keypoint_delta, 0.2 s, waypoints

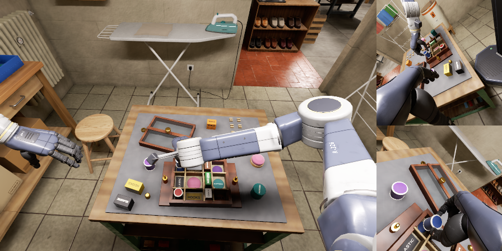R -31 594 368, 1 100 1, -23 0 97, 15, tips 15 26 124, 16 67 125, 6 45 63, -10 43 56, -22 41 51. L -396 487 283, 0 100 0, -100 0 -6, 96, tips 15 12 123, 21 -106 124, 4 -106 125, -13 -107 122, -28 -104 102. Base. Camera 698, 0 74 67, 100 0 0

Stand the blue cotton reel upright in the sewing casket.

R502502500497500514503500486t501513497i501488497m500500500r500499500l500500500 L501500500499499499499499501 B500500500
